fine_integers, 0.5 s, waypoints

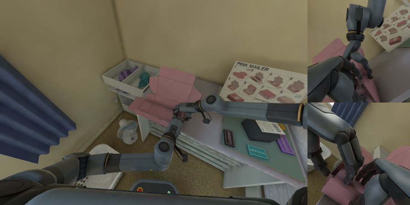R 496 -144 826, 4 8 -100, 42 90 9, 46, tips 16 16 123, 26 78 125, 6 79 124, -15 78 121. L 432 -122 836, 55 -24 -80, -74 31 -60, 33, tips 17 -23 123, 26 -75 125, 6 -71 124, -14 -67 121. Base. Head 3 48. Camera 127 5 1363, 67 3 -74, 5 -100 0
49620,-14406,82563,6742,30397,1390,4630,1631,1576,12341,2640,7837,12500,560,7875,12433,-1539,7816,12054,43152,-12250,83562,-14836,22488,-7575,3317,1657,-2327,12305,2610,-7507,12464,560,-7080,12429,-1435,-6671,12090,0,0,0,524,8387

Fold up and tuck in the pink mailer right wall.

49619,-14503,82488,6748,30418,1384,4657,1641,1550,12341,2631,7843,12500,560,7889,12474,-1514,7839,12056,43352,-12239,82562,-14882,22544,-7408,3383,1657,-2125,12305,2523,-7043,12471,560,-7192,12429,-1535,-7271,12090,-2,-4,-6,554,8383
